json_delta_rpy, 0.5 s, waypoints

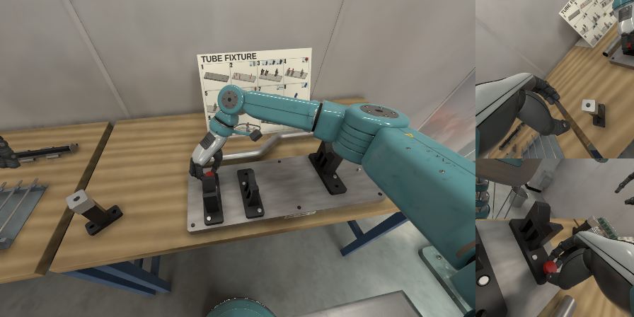R 484 13 911, 1 0 -100, -44 90 0, 17, tips 9 32 123, 24 65 125, 4 64 125. L 396 360 1098, 0 0 -100, -98 17 0, 47, tips 15 -16 125, 24 -77 126, 6 -78 125. Base. Camera 154 -13 1338, 66 -11 -75, -17 -99 0

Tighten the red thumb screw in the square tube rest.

{"right": {"position": {"x": 0.3, "y": 2.0, "z": 0.0}, "rotation": {"roll": 0.1, "pitch": -0.1, "yaw": -1.5}, "grip": 0.04, "thumb": {"thumb_x": 3.5, "thumb_y": 3.4, "thumb_z": -0.8}, "index": {"index_x": -0.5, "index_y": -2.0, "index_z": -0.8}, "middle": {"middle_x": -0.1, "middle_y": -1.7, "middle_z": -0.5}}, "left": {"position": {"x": -0.4, "y": 0.7, "z": 0.8}, "rotation": {"roll": 0.1, "pitch": 0.1, "yaw": 0.6}, "thumb": {"thumb_x": 0.2, "thumb_y": 0.8, "thumb_z": 0.0}, "index": {"index_x": 0.0, "index_y": -0.1, "index_z": 0.0}, "middle": {"middle_x": 0.0, "middle_y": -0.1, "middle_z": 0.0}}, "base": {"forward": -0.1, "left": -0.6, "turn_left": 0.0}}
